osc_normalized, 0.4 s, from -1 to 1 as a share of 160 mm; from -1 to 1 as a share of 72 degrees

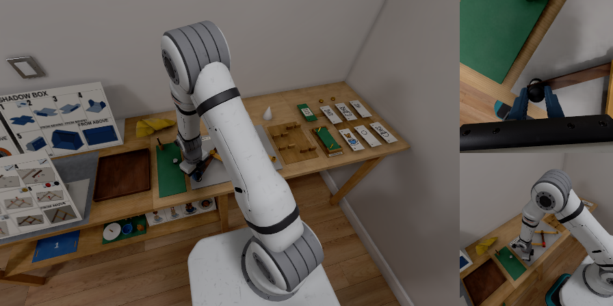R 466 157 51, -1 0 -100, 62 -78 -1, 26. Base. Head -14 53. Camera -4 132 803, 58 -14 -80, -24 -97 0

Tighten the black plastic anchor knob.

[0.000, 0.000, 0.000, 0.000, 0.000, -0.002, 0.26, 0.000, 0.000, 0.000, 0.000, 0.000]
